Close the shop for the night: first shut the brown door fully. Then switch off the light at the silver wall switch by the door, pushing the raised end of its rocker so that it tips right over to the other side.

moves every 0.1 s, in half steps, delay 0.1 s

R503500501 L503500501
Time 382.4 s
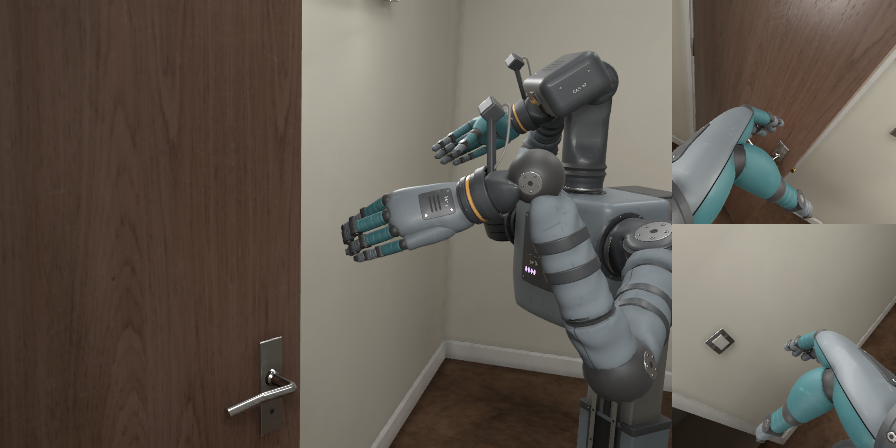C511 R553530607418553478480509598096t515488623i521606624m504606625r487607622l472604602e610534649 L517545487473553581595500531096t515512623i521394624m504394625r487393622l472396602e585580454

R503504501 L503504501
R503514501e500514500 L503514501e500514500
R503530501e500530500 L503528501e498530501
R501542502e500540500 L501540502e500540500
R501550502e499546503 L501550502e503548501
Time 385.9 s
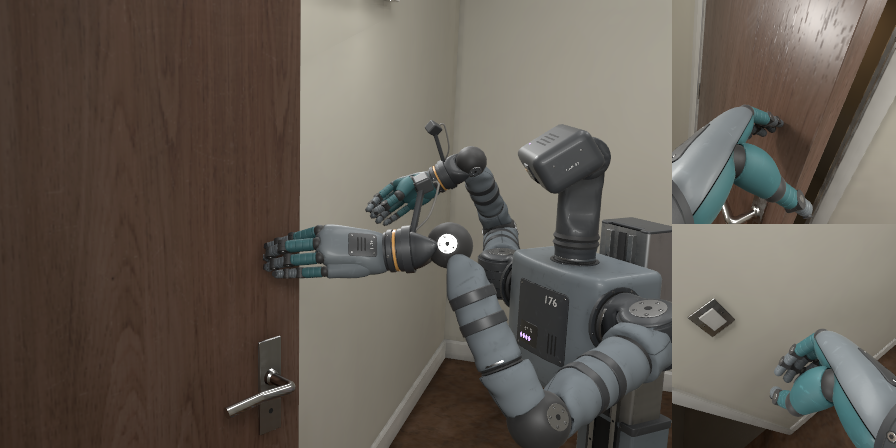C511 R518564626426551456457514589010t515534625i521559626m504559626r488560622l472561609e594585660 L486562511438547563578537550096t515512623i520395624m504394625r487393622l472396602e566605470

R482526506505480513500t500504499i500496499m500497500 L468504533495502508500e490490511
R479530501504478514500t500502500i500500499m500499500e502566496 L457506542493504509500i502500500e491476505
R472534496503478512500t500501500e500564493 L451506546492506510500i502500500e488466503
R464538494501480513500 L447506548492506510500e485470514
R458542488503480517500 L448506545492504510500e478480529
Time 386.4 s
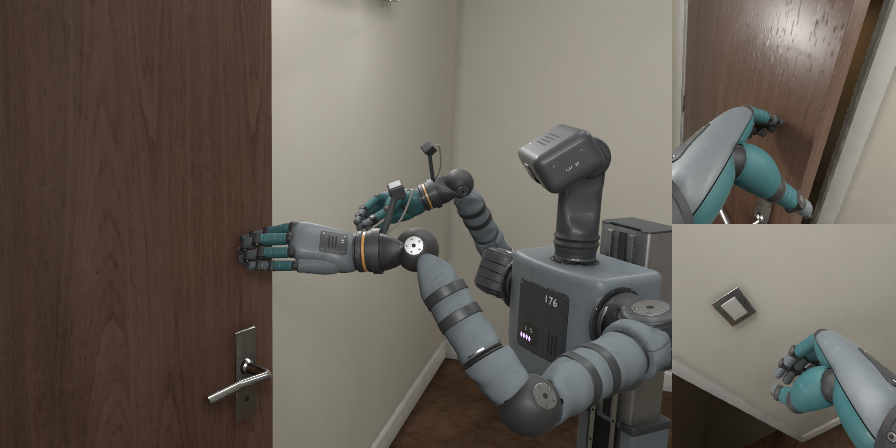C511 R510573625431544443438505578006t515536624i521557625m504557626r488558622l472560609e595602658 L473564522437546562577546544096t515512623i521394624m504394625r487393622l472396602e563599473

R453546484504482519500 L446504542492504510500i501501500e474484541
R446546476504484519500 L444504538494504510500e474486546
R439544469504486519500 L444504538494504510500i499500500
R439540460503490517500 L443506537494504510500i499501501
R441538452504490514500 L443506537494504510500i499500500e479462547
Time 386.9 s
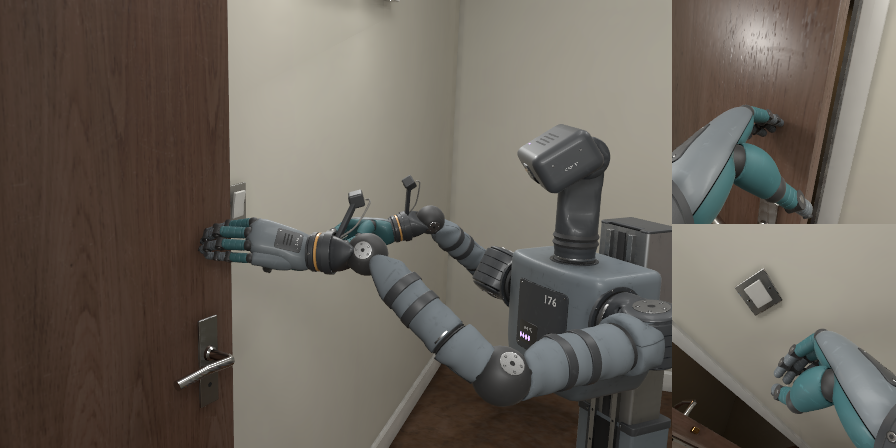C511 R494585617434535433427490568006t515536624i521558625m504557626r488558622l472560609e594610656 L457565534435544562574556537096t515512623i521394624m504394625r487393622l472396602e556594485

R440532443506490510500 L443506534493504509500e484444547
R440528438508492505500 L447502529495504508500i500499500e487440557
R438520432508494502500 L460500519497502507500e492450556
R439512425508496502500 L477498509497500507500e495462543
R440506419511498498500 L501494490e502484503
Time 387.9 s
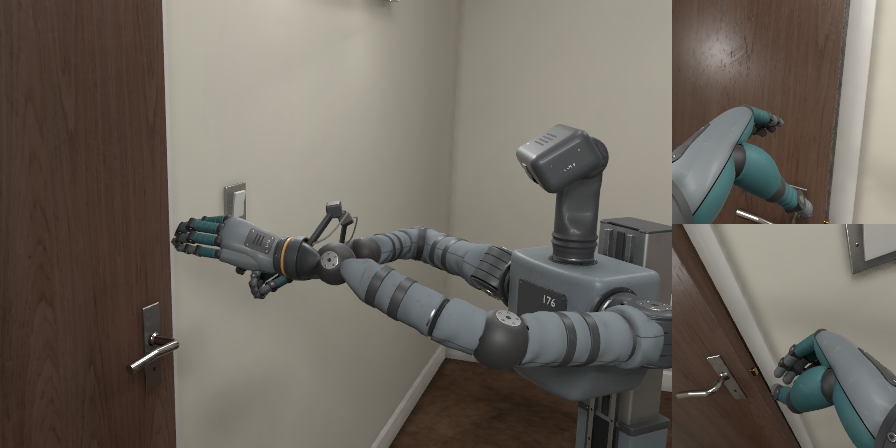C511 R460594574439550438421474556006t515536624i521558625m504557626r488558622l472560609e542583648 L453563529436541565571564530096t515512623i521394624m504394625r487393622l472396602e558583479

R451498403524508502500e406424398 L572484429500508500500
R455498401525508503500 L573484426500510500500
R458498399526510505500 L573484426499510503500e561490431
R458504399527510507500 L571482427499510503500
R457508400529510510500e454480360 L569482428501508502500
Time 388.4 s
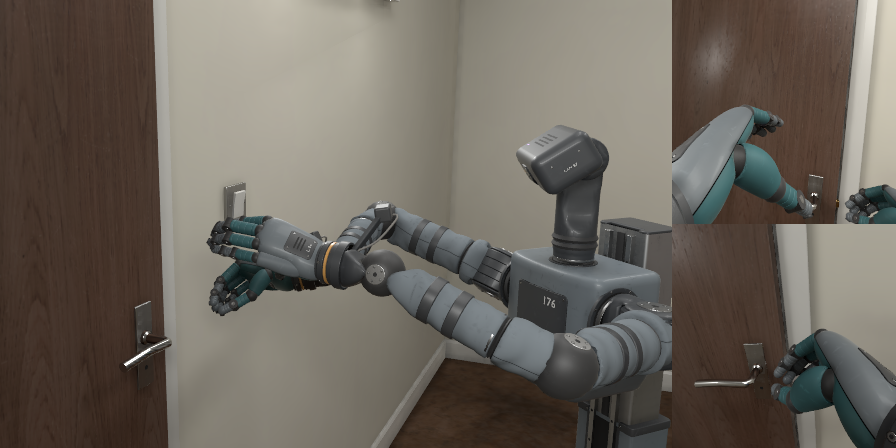C511 R446595547433560457427457553006t515536624i521558625m504557626r488558622l472560609e521568617 L471559508440540569572565524096t515512623i521394624m504394625r487393622l472396602e575582458

R457512405531510512500e467490354 L568482431501508502500
R461514411530510515500e481504360 L561486438498508501500
R467516422526508517500 L552488450498508501500
R478512443521506515500 L538488466501506502500
R488508465513504511500 L524492478500504500500
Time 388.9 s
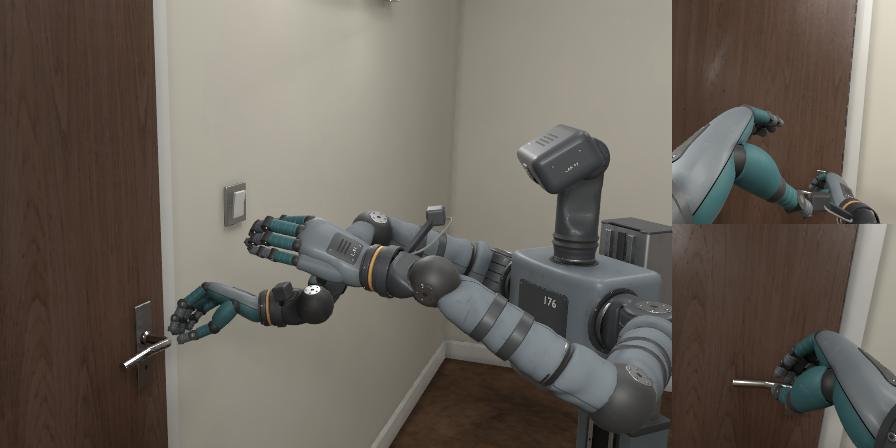C511 R435598525422559478438435544006t515536624i521558625m504557626r488558622l472560609e517569583 L485555492444539573572566521096t515512623i521394624m504394625r487393622l472396602e586588450

R496504486506502506500 L514496492
hold
hold
hold
R501500502
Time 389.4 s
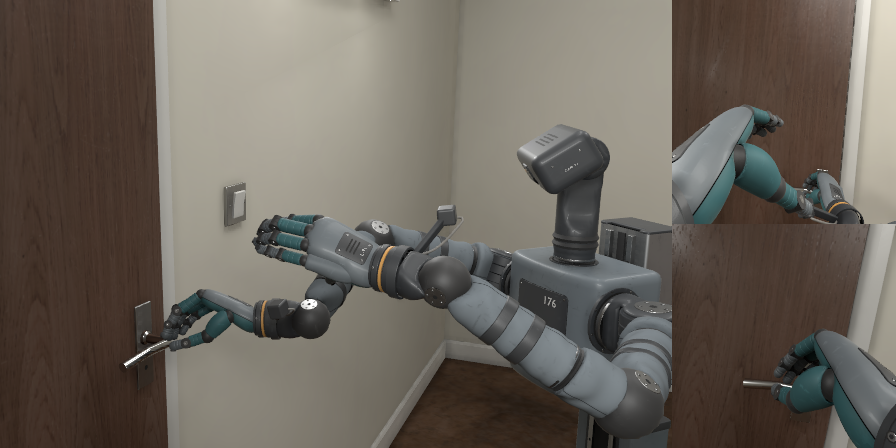C511 R434599523420557480440432543006t515536624i521558625m504557626r488558622l472560609e517570580 L487555491445540573573566520096t515512623i521394624m504394625r487393622l472396602e586588450

hold
L505498504
hold
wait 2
R486504508500498500500
R471508510500496500500
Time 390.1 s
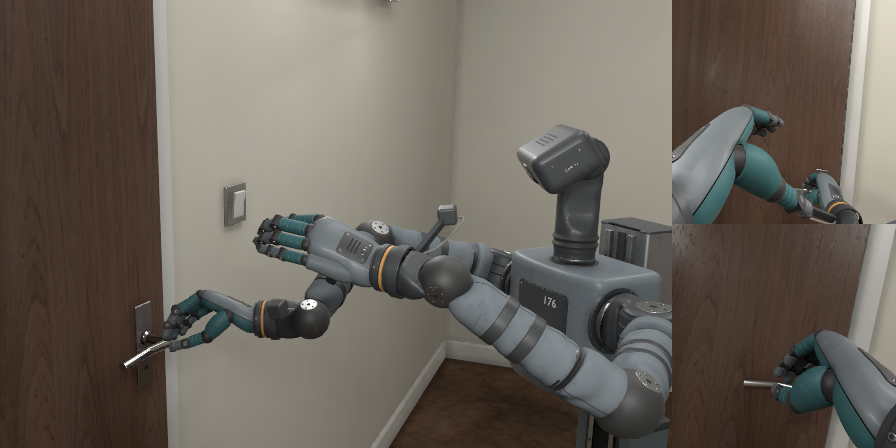C511 R434599523421557480440432543006t515536624i521558625m504557626r488558622l472560609e517571580 L487555491445540573573566520096t515512623i521394624m504394625r487393622l472396602e587588450

R464514510
R465518504500498500500
R471518499500498500500
R479518496
R491514496502498499500r500498499
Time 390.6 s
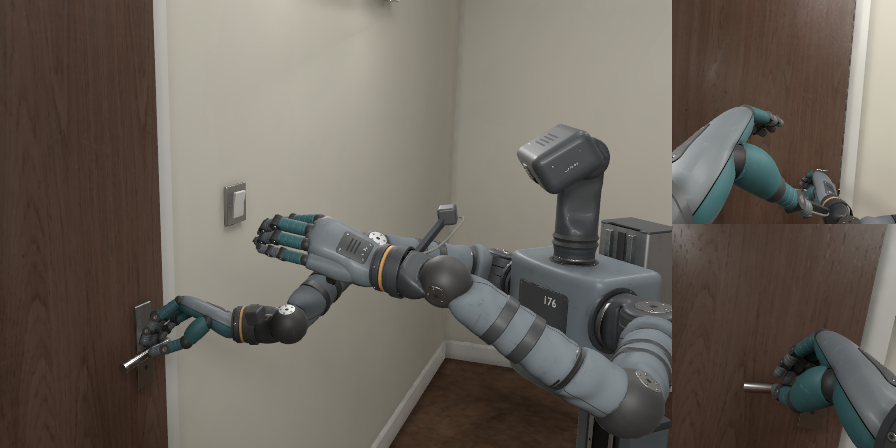C511 R424603524421558479439432541007t515536624i521558625m504557626r487560622l472561610e516577576 L487555491445540573573566520096t515512623i521394624m504394625r487393622l472396602e587588450

R498510501505500497500r500498499
R500510500509500495500m500500499l501498499
R500512500513500495500r500497499
R500514500518500491500
R500518500522500489500l500497499
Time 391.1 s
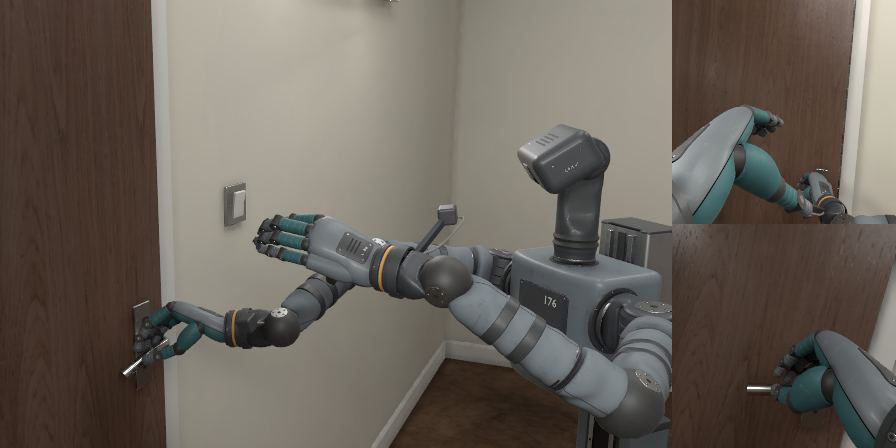C511 R423605523423562484437431535007t516535625i521558625m504558625r487559622l473562609e517578574 L487555491445540573573566520096t515512623i521394624m504394625r487393622l472396602e586588450

R501520502526500489500t499501499
R499522503528500488500t499502499r501497499
R500522504527500486500l501497500
R500522507528500488500i500501500r501498499l501499500
R499522510528500488500t499505499i500499500m500499500
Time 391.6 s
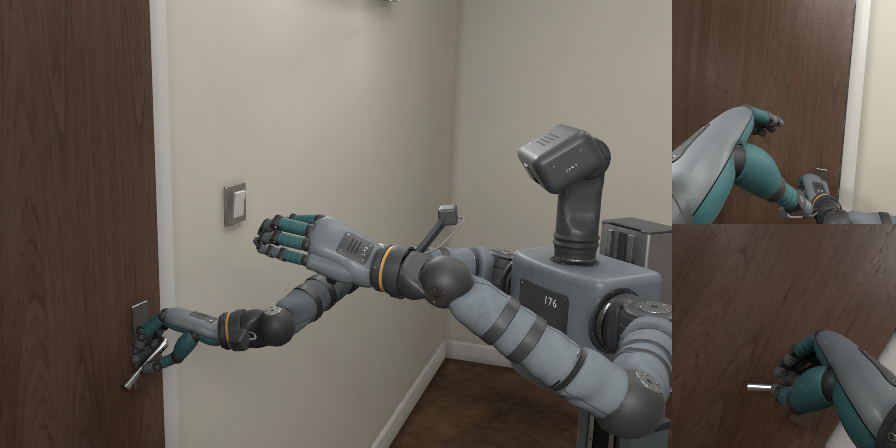C511 R422610524431572500429432517007t516536624i521558625m504558625r488559622l472561609e518579569 L487555491445540573573566520096t515512623i521394624m504394625r487393622l472396602e586588450

R497522511526498489500t500509497i500496499m500498499l500499500
R497518514522498489500t500511496i500494498m500496498
R495518515518500491500t500509497i500496498
R491516517513500495500t499507498l501497499
R487512517509498495500t499507498m500494498
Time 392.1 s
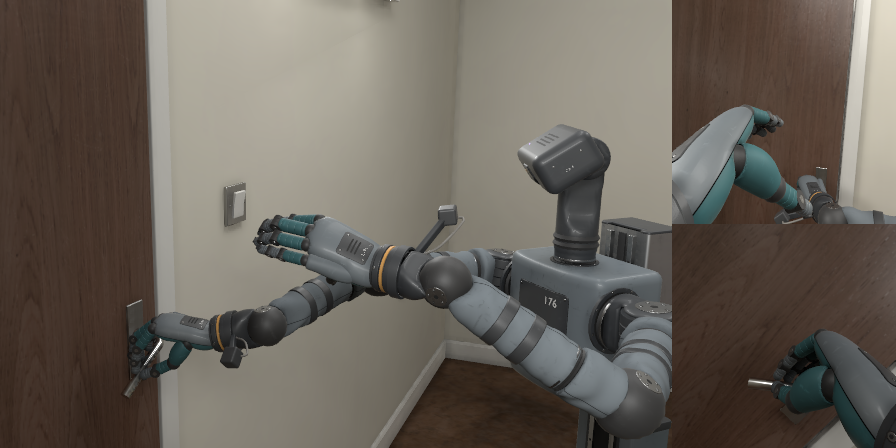C511 R420613526437576515423436501002t517539623i521553623m504559625r488561622l472562610e520584564 L487555490445540573573566520096t515512623i521394624m504394625r487393622l472396602e586588450

R490510518503498498500t499508497i500499500
R495508515t499509497
R496506516t500511497m501496499r500498499l500499500
hold
R498508515t500510497i500501501 L499500505
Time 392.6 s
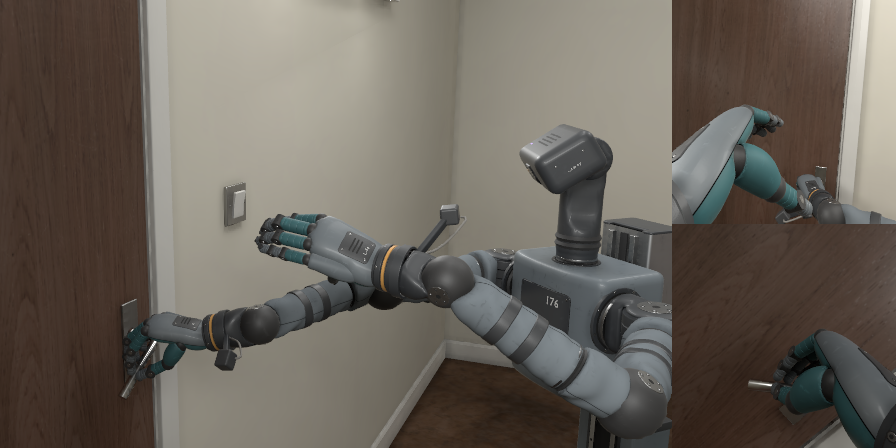C511 R418614527438576516422437497003t516537624i521552623m504558625r488559621l473560609e521587562 L488555490444539573573566520096t515512623i521394624m504394625r487393622l472396602e586588450

Rt500509497i500502501m500498499r500499500
R498508515500500500500t499507498i500503501
Rt499505498m500499499
Rt499504499i500502501
Rt499504499m500499500
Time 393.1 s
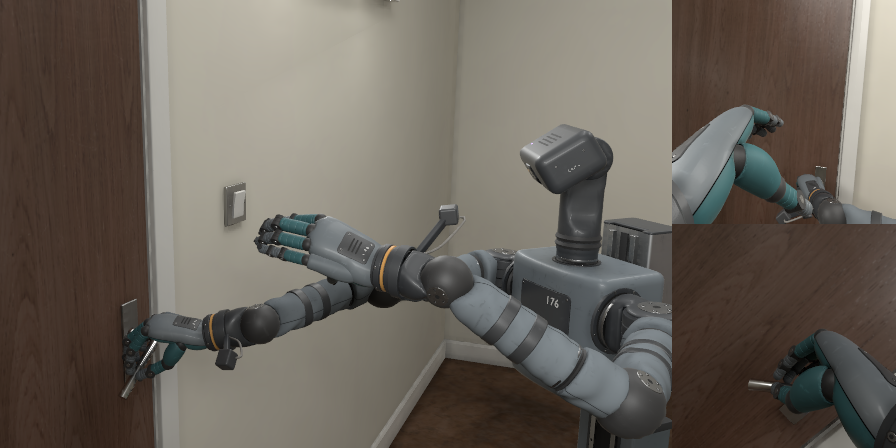C511 R418614527438577516422437497005t516537624i521555624m504558625r488559622l472561609e520586563 L487555491445540573573566520096t515512623i521394624m504394625r487393622l472396602e586588450

R498506515498502501500t499507498m500498500
R498500513489502504500t500508497i500499499
R500492512477502509500t500507498 L500500504
R501486509470502513500
R501484509466502513500t499507498m500498499
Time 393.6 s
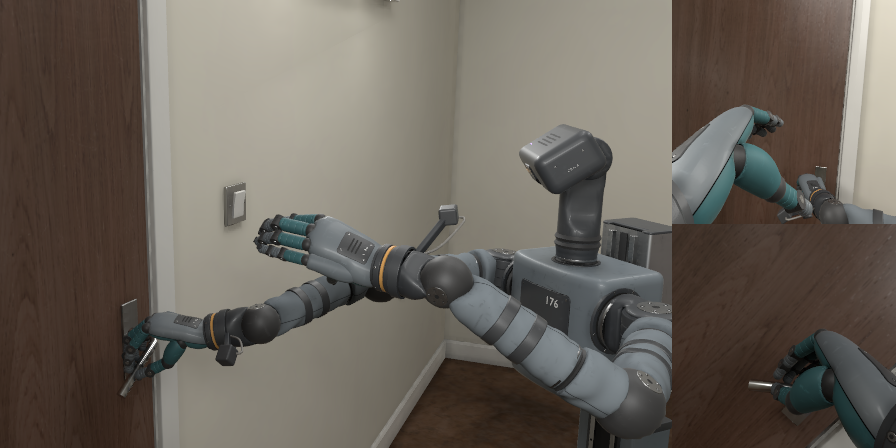C511 R418612526435575507425434504005t516536624i521555624m504558625r488559622l473561609e518582568 L487555491445540573573566520096t515512623i521394624m504394625r487393622l472396602e586588450

R501484509464502514500t500509497i500499500r500498499
R501482509464502514500m500497499
R502484511466502513500
R500486512468502512500
R500490512475502508500
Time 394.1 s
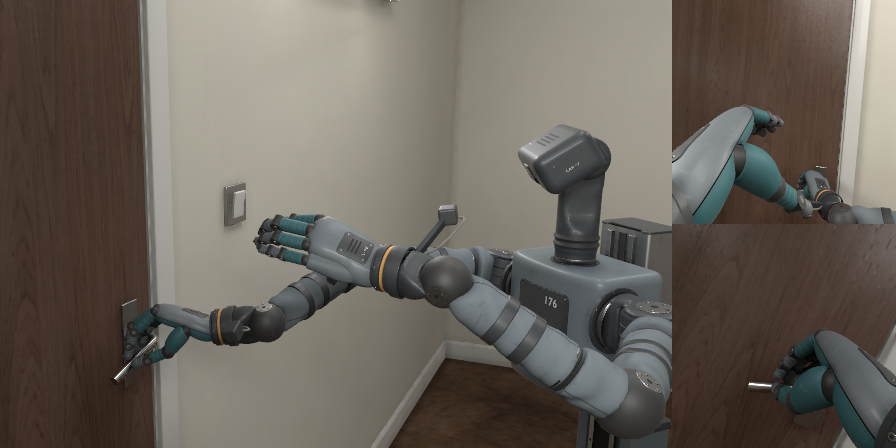C511 R418607525426565485433430526004t516537624i521554624m504558625r487560622l473562609e516579575 L487555491445540573573566520096t515512623i521394624m504394625r487393622l472396602e586588450

R500492512482502506500t500508498r500499500
R501496509487502505500
R501498509490502503500m500498499
Ri500501500r500498499
Rt500507498
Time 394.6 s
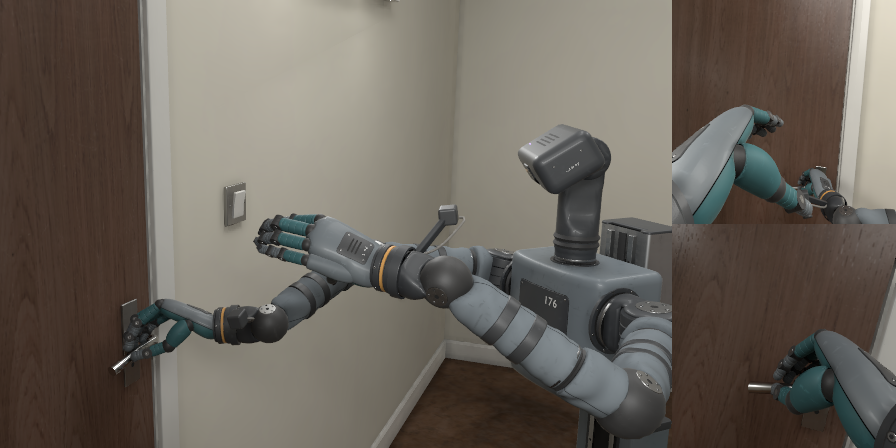C511 R418604526423560477436432535004t516536624i521554624m504558625r487560622l473562609e516579577 L487555491445540573573566520096t515512623i521394624m504394625r487393622l472396602e586588450

Rt500506498
Rl499498500
Rt500505499r500499500l499499500
R501502509498502501500t500502500m500499500
R502500508t500499500m500501500r500501500l500501500
R502500508i500502500m500502500r500502500l500502500
R505498509t500498500i500503500m500503500r500503500l500502500
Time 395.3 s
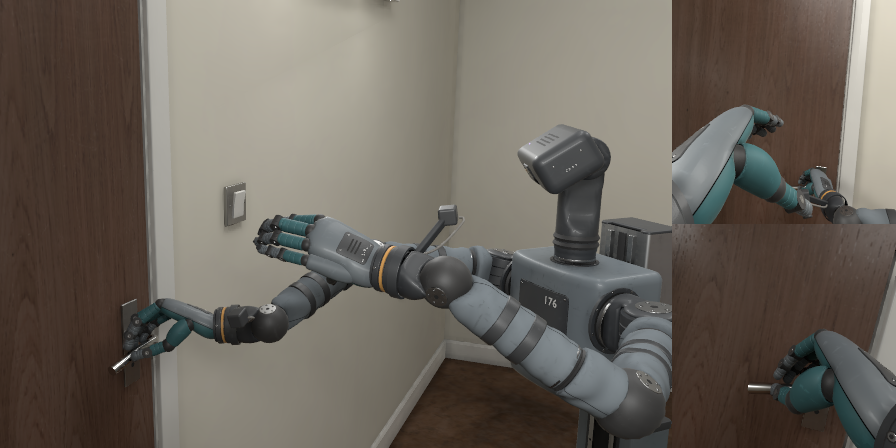C511 R418604526423560477436432536006t517535624i521555624m504559625r487561622l473563610e516579577 L487555491445540573573566520096t515512623i521394624m504394625r487393622l472396602e586588450

R511492507t499497500i500503500m500503500r500503500l500503500
R520484507t499493500i500506501m500506500r500505500l500506500
R533474508t498487500i500513501m500509499r500509500l500509500
R547466516498500501500t499484500i500518501m500514499r501510500l500511500
R560462534496506500500t499482500i500521501m500515500r501514500l500515500
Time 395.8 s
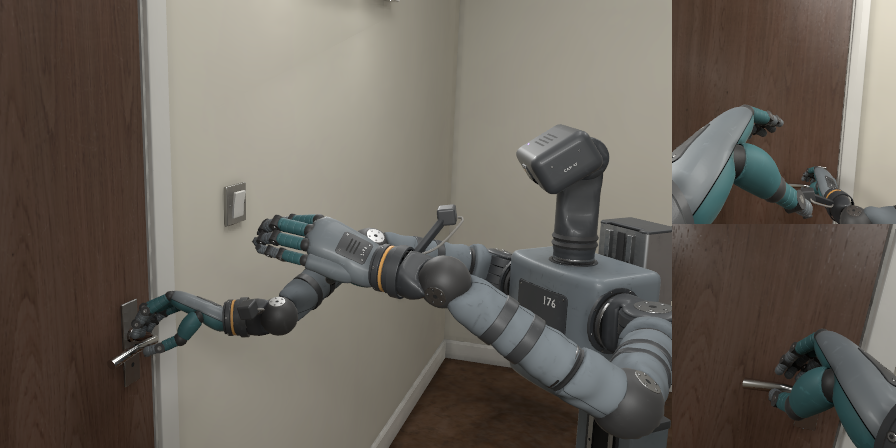C511 R424599528423559477437431536031t515523624i521568625m504570625r487570622l473573610e516572584 L487555491445540573573566520096t515512623i521394624m504394625r487393622l472396602e587588449

R567464553493512500500t500482500i500520501m500517501r500518500l500515500
R564466569491516501500t500488500i500513500m500513500r500513500
R559468579491518501500t500493500m500508500r500509499
R552470588491518501500l500503499
R545470592490516499500
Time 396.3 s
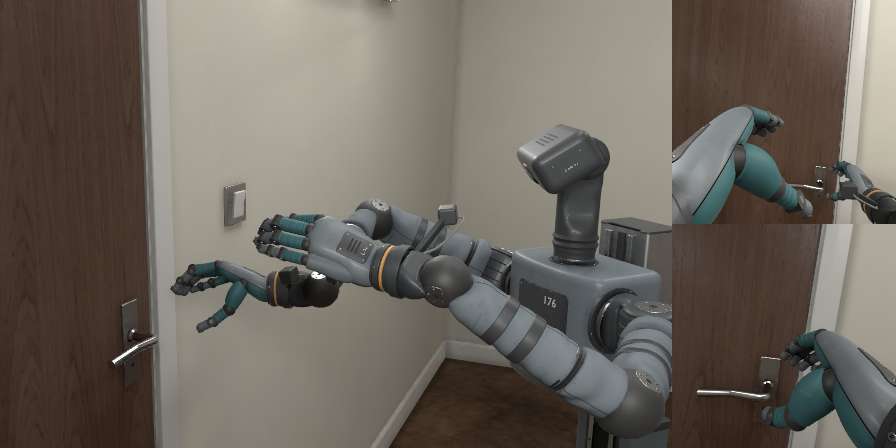C511 R441590547419557484444434550067t515506624i521588625m504587625r488588621l473588610e519562603 L487555491445540573573566520096t515512623i521394624m504394625r487393622l472396602e587588450

R540470595492514498500
R536472595492514498500
R532472597491514501500
R532472597491514501500e535502570
R535472598491516501500
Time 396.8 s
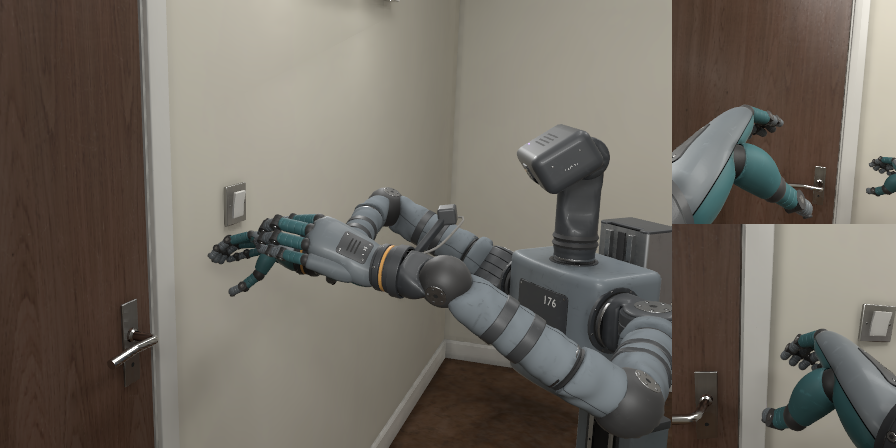C511 R450582574418556489451440563067t515505624i521588625m504588625r488589621l473590609e528561625 L487555491445540573573566520096t515512623i521394624m504394625r487393622l472396602e586588450

R534472596491516501500
R533474594491516501500
R531476595489516502500
R529476595489516502500e535550554
R525474592489518502500
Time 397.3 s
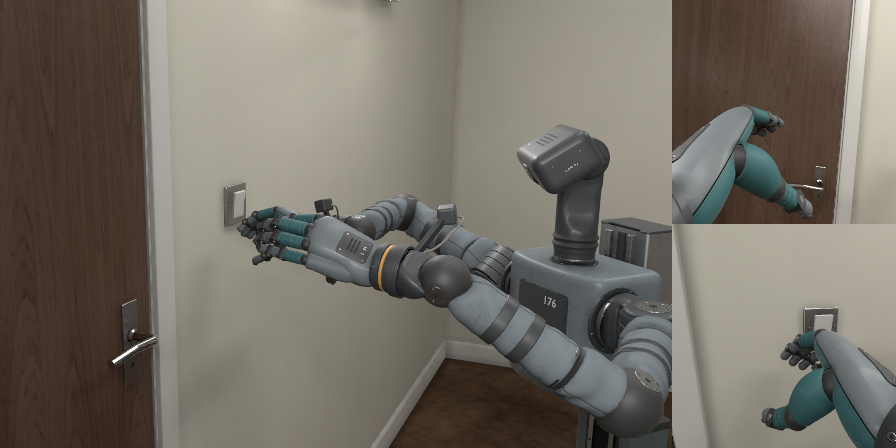C511 R458575601416554496462446575067t515505624i521588625m504588625r488589621l473590609e539571643 L487555491445540573573566519096t515512623i521394624m504394625r487393622l472396602e586588450

R518478580490516503500
R514482566492514502500
R510488548494510501500
R508492533496506500500
R505494516498504501500
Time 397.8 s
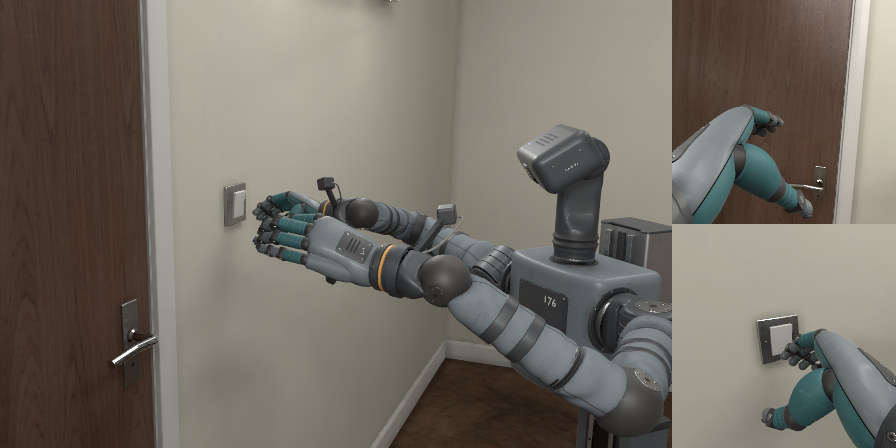C511 R461571618415553501471452583067t515505624i521588625m504588625r488589621l473590609e545580650 L487555491445540573573566520096t515512623i521394624m504394625r487393622l472396602e586588450

hold
hold
hold
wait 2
R506498499
R506496499
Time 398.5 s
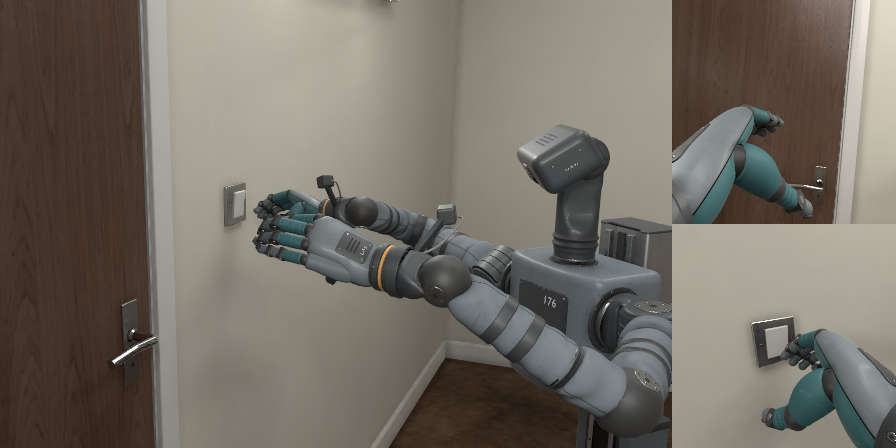C511 R461571619415553502472451583067t515505624i521588625m504588625r488589621l473590609e545580650 L487555491445540573573566520096t515512623i521394624m504394625r487393622l472396602e586588450

hold
hold
hold
Rt505503501i500503500m500501500
Rt530518500i501512498m500512501r499504501l500501500
Rt552543488i503533490m500528500r499516499l497507497
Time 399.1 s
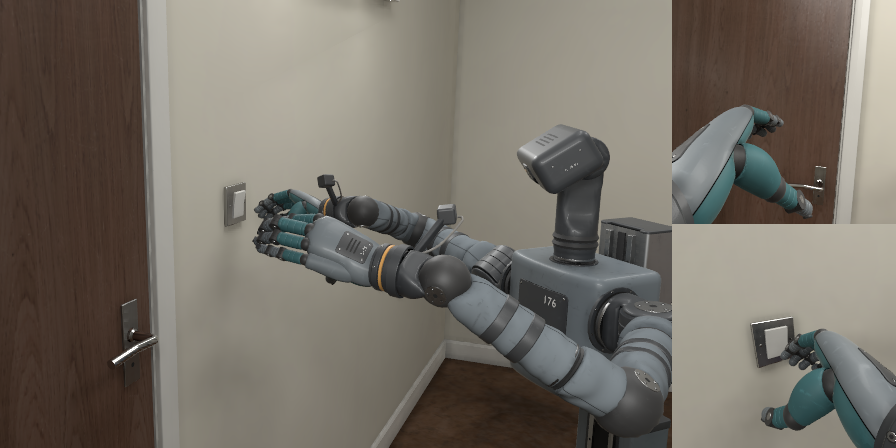C511 R461571619415553502472452583067t523509626i521592625m504590626r488589621l473591609e545580650 L487555491445540573573566520096t515512623i521394624m504394625r487393622l472396602e586588450

Rt551566469i504544480m500550488r497539490l493518491
Rt522575455i504537479m500551478r496546481l489528480
Rt492560460m500535479r496537479l490526479
Rt482536475i501509492l494515486
Rt488513491i501502498m501503497
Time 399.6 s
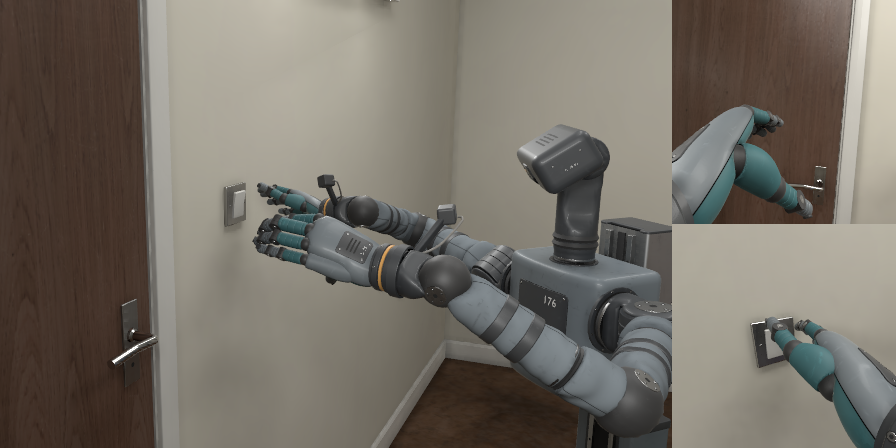C511 R461571619415553502472452583031t563599577i526638602m504650605r483641601l462619591e545580650 L487555491445540573573566520096t515512623i521394624m504394625r487393622l472396602e586588450

Rt495499504i501494506m500481513r500492507l499500500
Rt493489514i503486512m501424519r503451522l502478513
Rt485482517i502474518m501394483r506405500l511436509
Rt477481514i502479513m501414446r507407454l517420476
Rt481487507m501460445r505443442l512443454
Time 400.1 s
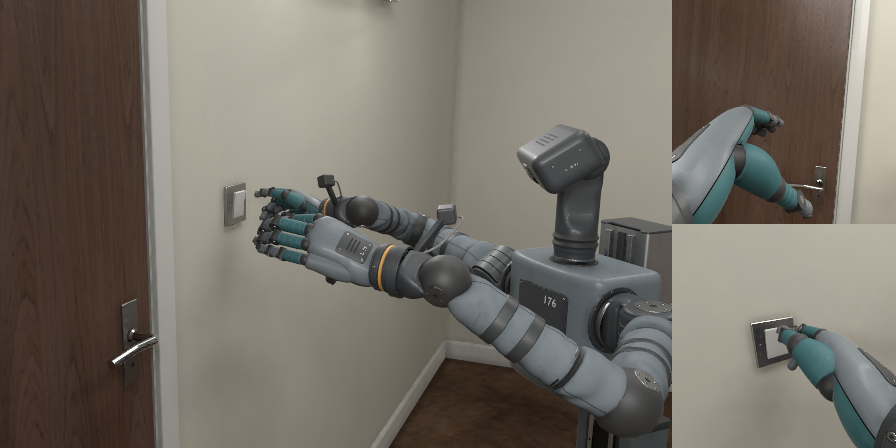C511 R461571619415553502472452583000t544586593i529616619m505545596r488550603l470557600e545580650 L487555491445540573573566520096t515512623i521394624m504394625r487393622l472396602e586588450

Rt488493503i500493503r502486460l507480456
Rt497497499m500500493l503499482
Rt500498500m500501495r500501494l501501495
R502498499l501501497
R498496501r500501496
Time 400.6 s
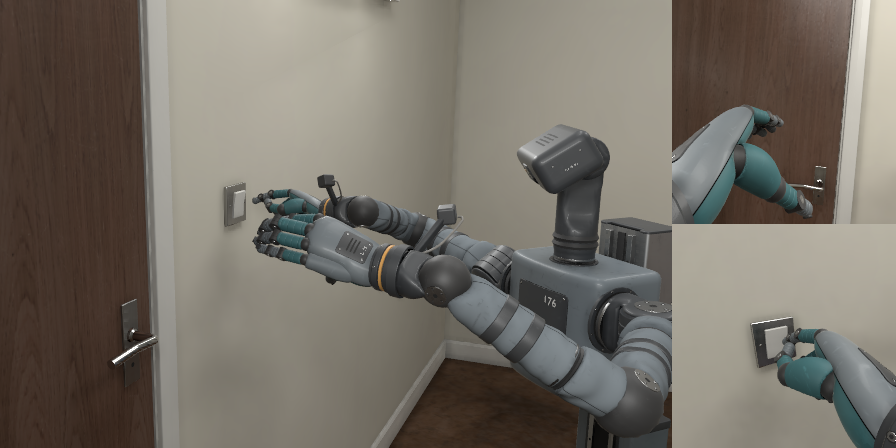C511 R461571619415553502472452583000t533579594i529610621m506540565r490537560l478537556e545579650 L487555491445540573573566520096t515512623i521394624m504394625r487393622l472396602e586588450

R495496503t500499500m500500499
R494496501t499500500
R494496501
R495496503
R495496503
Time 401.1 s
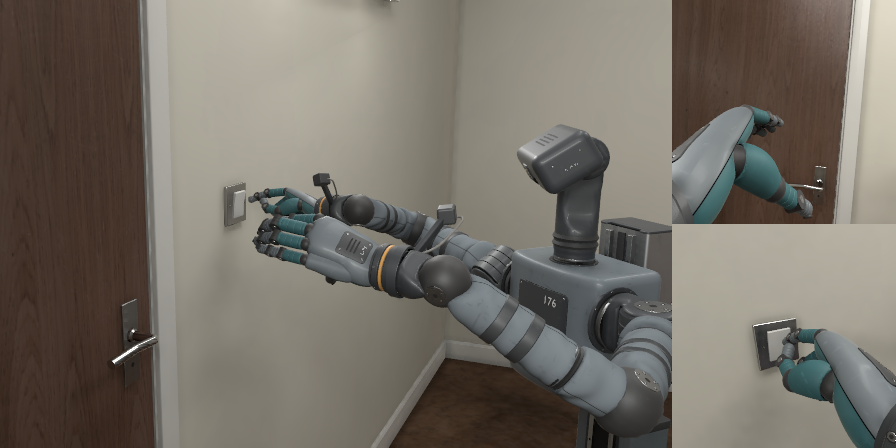C511 R459570620415553502472452583000t533578595i529610621m506540564r490537559l478538554e544579649 L487555491445540573573566520096t515512623i521394624m504394625r487393622l472396602e586588450

R494496501
R494498501
R494498501
R494498501
R495498503
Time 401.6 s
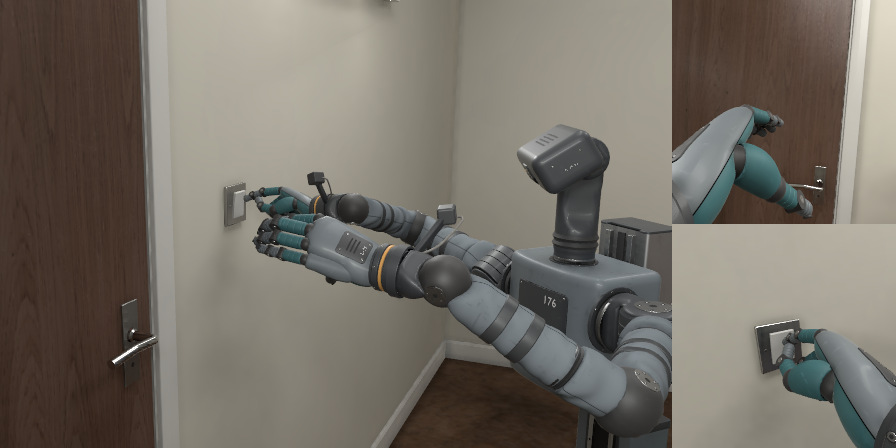C511 R456570620415553502472452583000t533578595i529610621m506540564r490537559l478538554e544578649 L487555491445540573573566520096t515512623i521394624m504394625r487393622l472396602e586588450

R495498503
R495498503
R492498502
R492498502
R495498503
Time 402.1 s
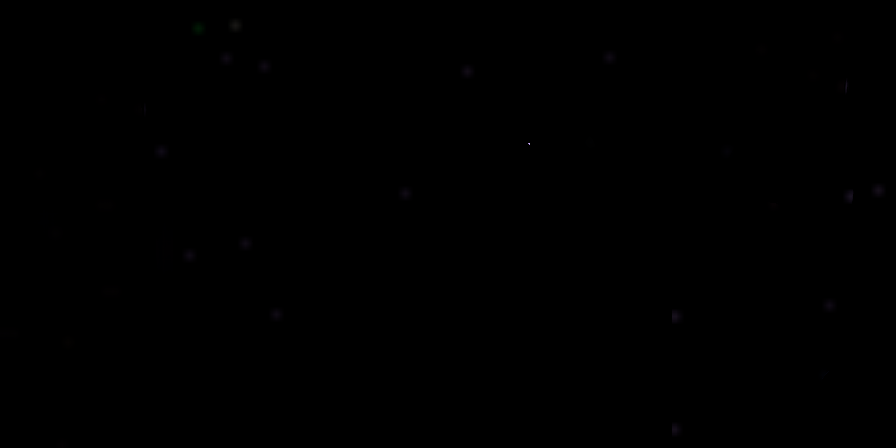C511 R454569621415553502472451583000t533578595i528609622m506540564r490537559l478538554e543577648 L487555491445540573573566520096t515512623i521394624m504394625r487393622l472396602e586588450

R504500500
Ri501502499
hold
hold
hold
hold
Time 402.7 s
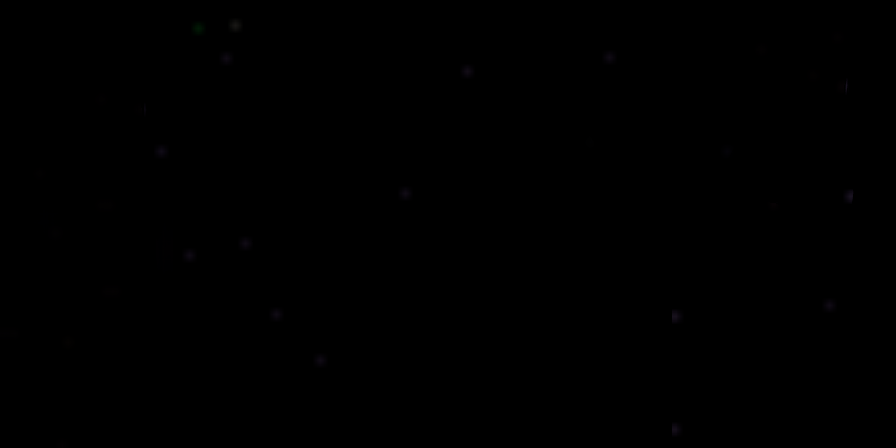C511 R454569621415553502472451583000t533578595i529609621m506540564r490537559l478538554e543578649 L487555491445540573573566520096t515512623i521394624m504394625r487393622l472396602e586588450

R519498493
R537498487i500501500
R555494479499500503500
R567492472499498503500
R569494471499498503500i500499500
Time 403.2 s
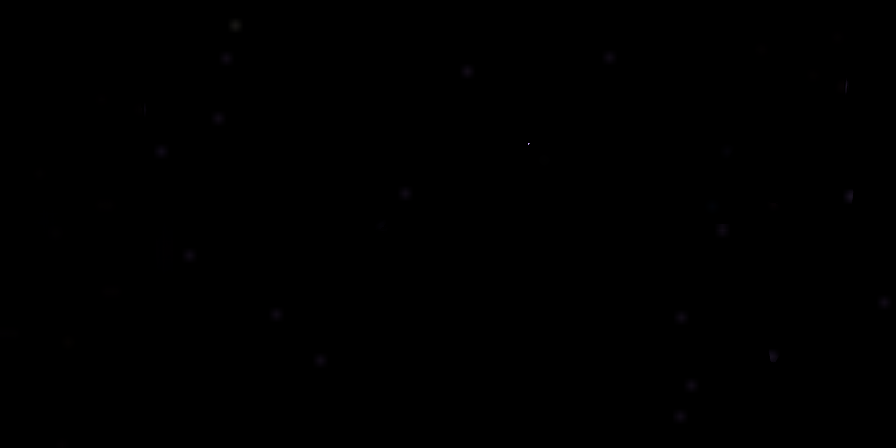C511 R464569617414552502472451583000t533578595i529611621m506540564r490537559l478538554e545580650 L487555491445540573573566519096t515512623i521394624m504394625r487393622l472396602e586588450

R564496474501498502500
R550496479501496502500
R536498486
R519498493
hold
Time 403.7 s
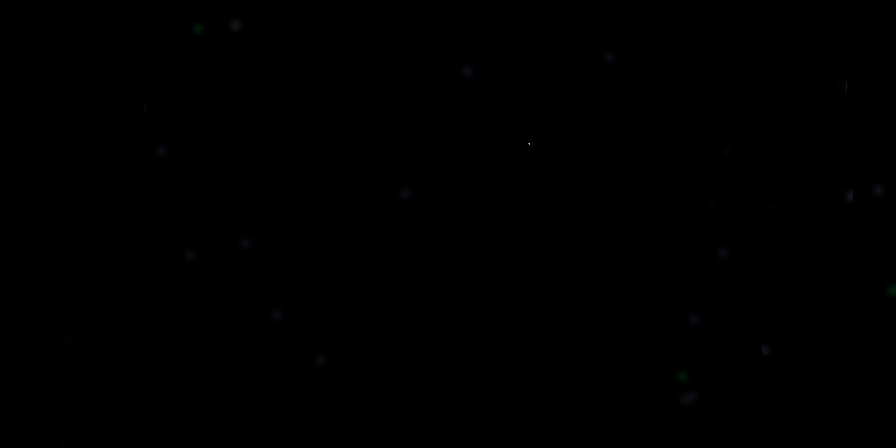C511 R476568612414550500471451582000t533578595i529609621m506540564r490537559l478538554e546580651 L487555491445540573573566520096t515512623i521394624m504394625r487393622l472396602e586588450

hold
hold
hold
hold
hold
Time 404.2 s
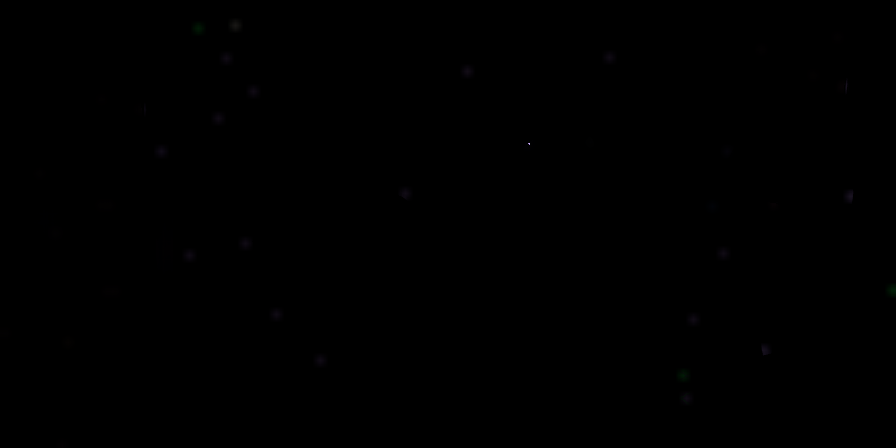C511 R476568612414551500471451582000t533578595i529609621m506540564r490537559l478538554e546580651 L487555491445540573573566520096t515512623i521394624m504394625r487393622l472396602e586588450

hold
hold
hold
hold
hold
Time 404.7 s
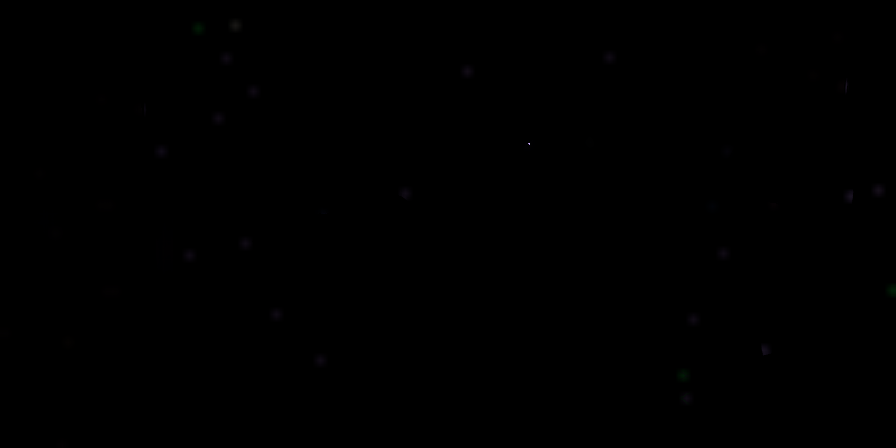C511 R476568612414551500471451582000t533578595i529609621m506540564r490537559l478538554e546580651 L487555491445540573573566520096t515512623i521394624m504394625r487393622l472396602e586588450

done
